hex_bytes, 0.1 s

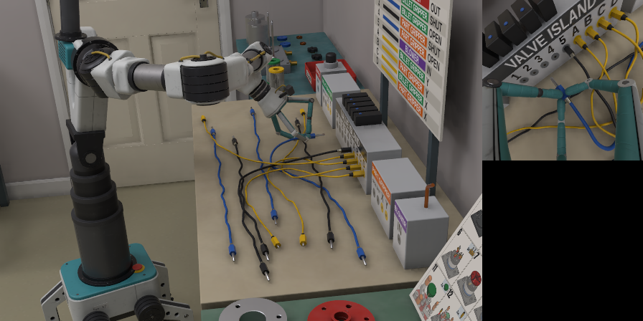R 158 821 1739, 68 73 -6, -67 59 -46, 9, tips 0 -7 162, 11 6 166, -12 4 167. Base. Camera 877, -3 45 89, 100 6 0

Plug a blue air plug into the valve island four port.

85C80F85C7C58AD846FFF800800800800800800800800800800800800
